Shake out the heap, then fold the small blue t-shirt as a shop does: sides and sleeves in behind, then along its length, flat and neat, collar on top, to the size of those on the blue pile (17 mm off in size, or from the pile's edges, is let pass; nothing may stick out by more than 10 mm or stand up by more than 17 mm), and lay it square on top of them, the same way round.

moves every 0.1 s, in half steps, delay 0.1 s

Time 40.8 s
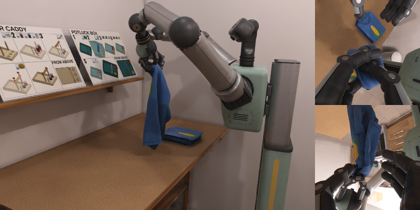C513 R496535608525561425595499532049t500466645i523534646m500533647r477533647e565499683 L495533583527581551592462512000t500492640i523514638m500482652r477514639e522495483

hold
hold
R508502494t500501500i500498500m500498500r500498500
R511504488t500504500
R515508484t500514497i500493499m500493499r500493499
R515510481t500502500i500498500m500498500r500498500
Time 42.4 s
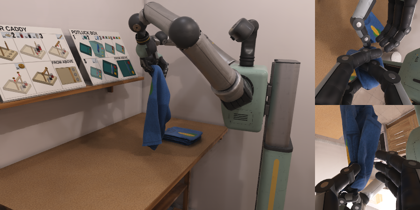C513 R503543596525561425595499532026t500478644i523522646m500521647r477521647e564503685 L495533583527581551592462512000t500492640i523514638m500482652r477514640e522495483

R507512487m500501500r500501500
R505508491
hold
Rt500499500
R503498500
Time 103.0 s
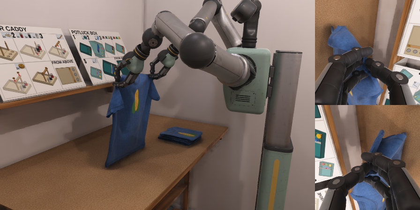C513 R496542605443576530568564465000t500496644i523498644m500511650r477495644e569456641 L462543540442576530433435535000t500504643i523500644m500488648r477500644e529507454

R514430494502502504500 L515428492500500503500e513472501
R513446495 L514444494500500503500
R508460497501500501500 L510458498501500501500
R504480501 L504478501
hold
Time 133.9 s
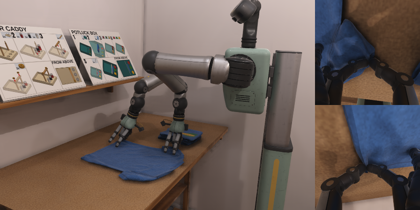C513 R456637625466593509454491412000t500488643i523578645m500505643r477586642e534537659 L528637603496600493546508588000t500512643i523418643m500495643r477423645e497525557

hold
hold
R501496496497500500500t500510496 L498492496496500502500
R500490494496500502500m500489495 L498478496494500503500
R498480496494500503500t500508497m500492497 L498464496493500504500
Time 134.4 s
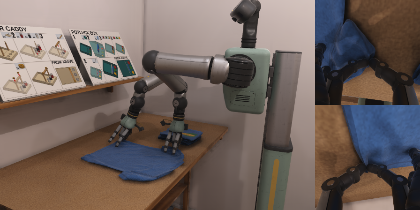C513 R456637624466594508454491412000t500489643i523578645m500505643r477586642e534537659 L528637602495600492546509588000t500512643i523422645m500495643r477423645e497524558

R498474496493500504500t500504499i500499500m500497500 L500458492492500503500m500511495
R500474494t500503499i500501500m500499500 L497458489494500503500t500490496
R498480490m500498500 L492462482
R497482486t500504499i500502499r500504497 L489464473
R495484485t500503499 L485468469e496462472
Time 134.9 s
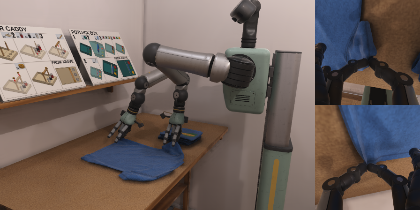C513 R455632623463593504454486412000t500490643i523579645m500506644r477586642e535534662 L527627600493599487546515588000t500511644i523422645m500495643r477423645e498517557

R495486485t500503499m500497499 L483470465t500489496e499448469
R495488485m500497499 L483474465e497458465
R495490485t500504499m500495498 L483478465m500512495
R503498500t500498502i500523485m500503502r500518487 L503500500t500489495
Rt500501502m500500502
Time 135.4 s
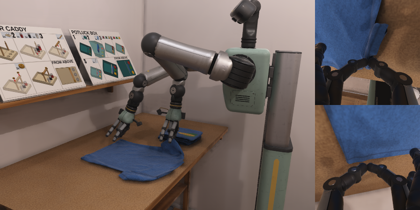C513 R453629618464593504454486412000t500491643i523580644m500506644r477585642e534533658 L522619590493599488545514588000t500511644i523422645m500494644r477423645e497506548

Rt500502501m500499502 Lm500513494
Rt500502500m500499500
Rt500504499i500501499m500495498r500503497
Rt500507497i500496504m500489495r500499501
Rt500510495i500494505m500485492r500495504
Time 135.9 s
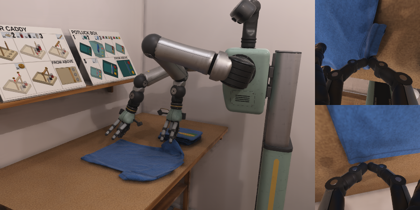C513 R454629620464593504454486412000t500492645i523601630m500506646r477600632e534533659 L523620593493599487546514588000t500511644i523422645m500494644r477423645e497508550

Rt500511494i500494505m500483491r500493505
Rt500512494i500494505m500482490r500493505
Ri500493505m500482491r500493505
Rr500493504
Ri500494504r500493504
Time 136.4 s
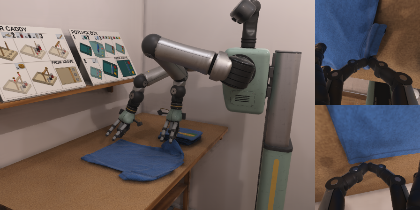C513 R454629620464593504454486412000t500493644i523592638m500505646r477591639e534533659 L523621593493599487546514588000t500511644i523422645m500494644r477423645e497508550

Ri500494503m500486493r500494503
Rt500507497i500494503m500487494
Rt500489505i500493504m500508503r500495503
Rt500462508i500492504m500537507r500493503
Rt500441503i500491504m500563502r500491504
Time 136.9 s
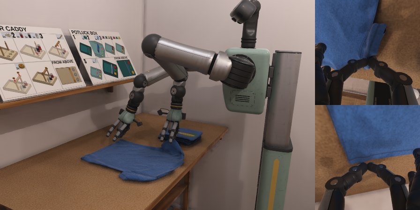C513 R454629620464593504454486412000t500492645i523584642m500506646r477583643e534533659 L523621593493599487546514588000t500511644i523422645m500494644r477423645e497508550

Rt500448499i500492503m500556498
Rt500461493m500535494
Rt500478494m500516495
Rt500489496
Rt500494497
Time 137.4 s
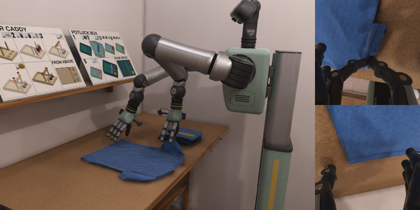C513 R454629620464593504454486412125t500429647i523574646m500572647r477575646e534533659 L523621593493599487546514588000t500511644i523422645m500494644r477423645e497508550

Rt500496498
Rt500497499
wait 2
Rr500499500
R504498501500500497500t500502500
R503500503t500505502i500497501m500498501r500498501
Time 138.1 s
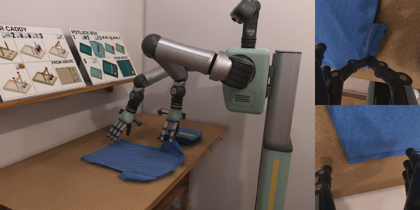C513 R454629620464593504454486412126t500424645i523574646m500573647r477574647e534533659 L523621593493599487546514588000t500511644i523422645m500494644r477423645e497508550

R503500503500500494500t500501500i500498500m500499500r500499500
R506500503500500492500t500503500i500495500m500496500r500495500
R506500503498498490500t500506499i500493500m500493500r500492500
R506502505498498490500t500509499i500491499m500491499r500490499
R506502505500500492500t500510499i500490499m500490499r500490499
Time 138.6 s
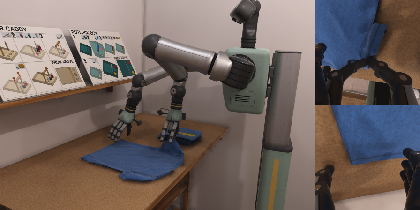C513 R455630620470595504454489412121t500429646i523568647m500569647r477568647e533533657 L523621593493599487546514588000t500511644i523422645m500494644r477423645e497508550

R504502504500500492500t500508500i500490500m500490500r500490500
R504502504500500492500t500507500i500490500m500490500r500490500
R506502505500500492500t500506500i500494500m500494500r500494500
R504502504500500492500t500507499i500493500m500494500r500495500
R504502504500498492500t500507499i500494500m500494500r500494500
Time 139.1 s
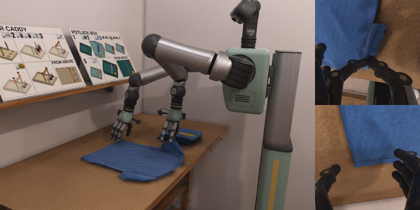C513 R455631622477597503453492412096t500440646i523554647m500555647r477554647e532534653 L523621593493599487546514588000t500511644i523422645m500494644r477423645e497508550

R506502505500498492500t500508499i500492500m500492500r500491500
R507500504498500490500t500509500i500490500m500490500r500489500
R506500503498500490500t500509500i500489500m500489500r500489500
R504500504500500492500t500508500i500489500m500489500r500489500
R504502504500500492500t500508500i500490500m500489500r500490500
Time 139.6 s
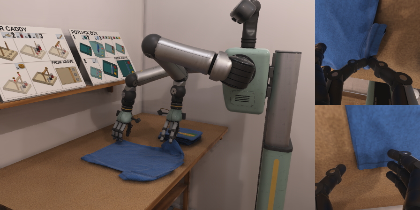C513 R456632623487599502453495412072t500452645i523541646m500542647r477541646e531535647 L523621593493599487546515588000t500511644i523422645m500494644r477423645e497508550

R507500504t500508500i500495500m500495500r500495500
R506498503498498496500t500509500i500495500m500495500r500495500
R506498503t500510500i500496500m500495500r500496500
R506498500500500497500t500502500i500498500m500498500r500498500
Rt500506499i500495499m500495499r500495499
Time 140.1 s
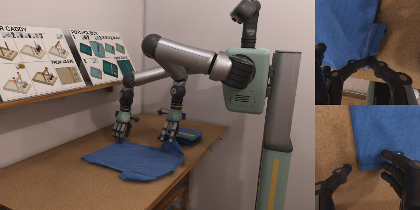C513 R457632624492600501454497411053t500462645i523532647m500532647r477532647e531537642 L523621593493599487546514588000t500511644i523422645m500494644r477423645e497508550

Rt500502500i500498500m500499500r500499500
Ri500499500
Rt500506499i500498500m500497500r500498500
Rt500501500i500501500m500499500r500500501
R507500501t500502500i500499500m500499500r500499500
Ri500501500m500501500r500501500
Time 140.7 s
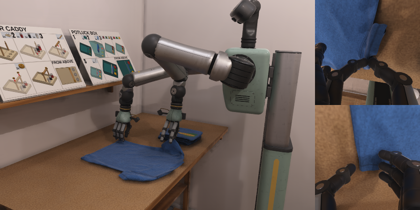C513 R457632624493600501454498411041t500469644i523528646m500528647r477528647e531537641 L523621593493599487546514588000t500511644i523422645m500494644r477423645e497508550

hold
hold
R506502503m500501500
R507506501
R506508500
R504506501
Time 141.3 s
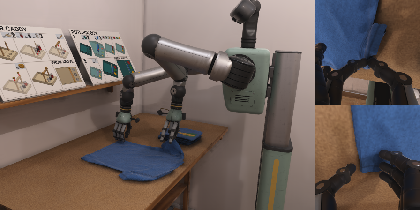C513 R457633624493600501454498411041t500470645i523529646m500529647r477529647e531537642 L523621593493599487546514588000t500511644i523422645m500494644r477423645e497508550

R504506501
R504506501
R504504501
hold
hold
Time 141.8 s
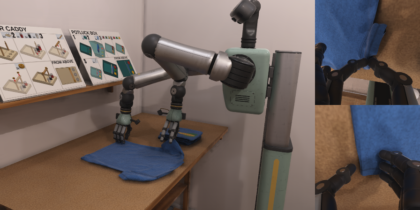C513 R457636624493600501454498411042t500470645i523529646m500529647r477529647e531539641 L523621593493599487546514588000t500511644i523422645m500494644r477423645e497508550

R506498500
hold
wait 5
R504500501
R504502501
R504504498
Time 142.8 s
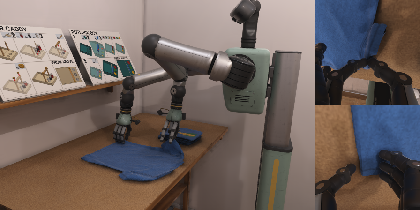C513 R457636625493600501454498411042t500470645i523529646m500529647r477529647e531539641 L523621593493599487546514588000t500511644i523422645m500494644r477423645e497508550

R504506498
R506506500
R506504500
R506506500i500501501
hold
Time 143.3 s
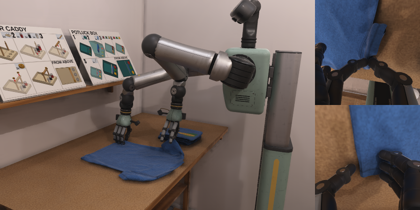C513 R457637624493600501454497411041t500470645i523528646m500529647r477529647e531540640 L523620593493599487546514588000t500511644i523422645m500494644r477423645e497508550

R507504501
hold
hold
Ri500502501
hold
Ri500502502
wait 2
R506506500i500500501
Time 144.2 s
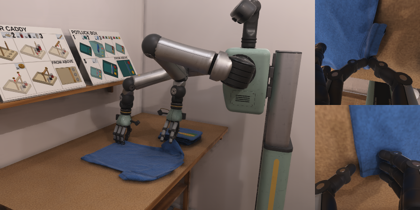C513 R457637624493600500454497412041t500470645i523528647m500529646r477529647e531540640 L523621593493599487546514588000t500511644i523422645m500494644r477423645e497508550

Rt500504500i500498500m500498500r500497500
R504504498t500501500m500499500r500499500
R504504498t500503500i500497500m500496500r500496500
R504504498t500503500m500498500r500498500
Rt500501500i500500501m500499500r500499500
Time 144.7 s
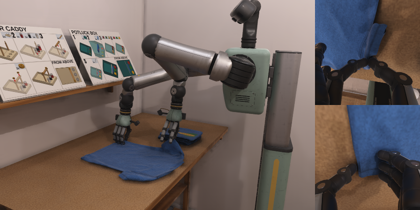C513 R457637624493600500454497411037t500472645i523525646m500526646r477526647e531540639 L523621593493599487546514588000t500511644i523422645m500494644r477423645e497508550

R506504500501500499500t500503500i500497501m500497500r500497500
R506504500t500504500i500496501m500495500r500495500 L501498501
R504504498
R506504500t500504500i500496500m500495500r500495500
R506504500t500504500i500496500m500495500r500495500
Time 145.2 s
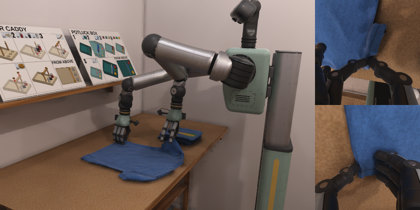C513 R456637623493600500454497411029t500476645i523522646m500522646r477522647e531541636 L523620593493599487546514588000t500511644i523422645m500494644r477423645e497508550

Rt500504500m500495500r500495500
R506504500500500500500t500504501i500496501m500495500r500495500
R506504500t500504501m500495500
Rt500504500i500496501m500495500r500495500
R507504501t500505500i500496500m500495500
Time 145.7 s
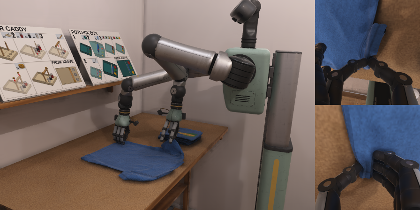C513 R456637622493600499453496412017t500481645i523518646m500516647r477515647e531542634 L523620593493599487546514588000t500511644i523422645m500494644r477423645e497508550

R506504500501500499500t500506500i500495500m500494500r500495500e501506482
Ri500495500r500497500
R507504501t500506500m500494500r500495500e501502493
R507504501t500506500i500495500m500494499r500495500e498500496
R507504501t500506500m500493499r500495500
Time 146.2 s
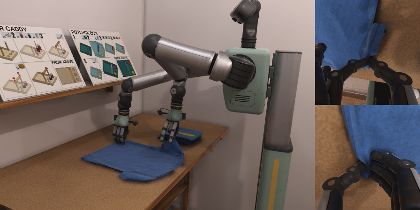C513 R456637621494600499453496412005t500488645i523514646m500511647r477509647e531541633 L523620593493599487546514588000t500511644i523422645m500494644r477423645e497508550

Rt500506500i500495500m500493499r500494500
Rt500507499i500495500m500498499r500494500
Rt500502499i500495500r500494500
Ri500494499r500495499
Rt500505498i500498500m500497499r500497499
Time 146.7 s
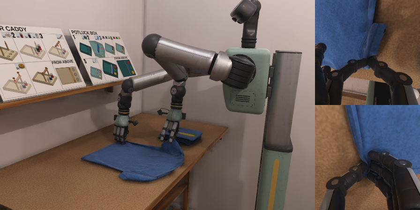C513 R456637621494600499453497412003t500490646i523510647m500511647r477503648e531541632 L523620593493599487546514588000t500511644i523422645m500494644r477423645e497508550

Rt500511495i500496498m500494497r500495497
Rt500517492i500494497m500491496r500492496
Rt500519490i500492496m500489495r500491495
Rt500518491m500488496
Ri500494498r500496498
Rr500499500
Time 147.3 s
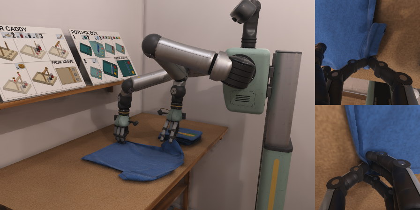C513 R456637622494600500453497412001t500494645i523506645m500512647r477494643e531541632 L523620593493599487546514588000t500511644i523422645m500494644r477423645e497508550

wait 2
R506498500501500501500 L498494493
R506488497502500504500 L497486486
R504478496503500508500 L494480478
R503470494505500510500 L489478473
R501472493505500510500 L489480471503500500500
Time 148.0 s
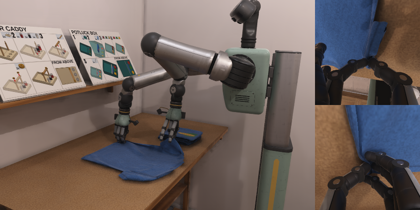C513 R456635621491600501454497411000t500497644i523504645m500514648r477494643e530537638 L522618590493599487546514588000t500511644i523422645m500494644r477423645e497506547

R498476487505500510500 L486484468
R495482482506500508500m500484494 L483488465501500499500
R492484479506500508500 L482490464501500499500
R492488479504500507500 L483492465503500497500
R492492479504500507500 L485494467
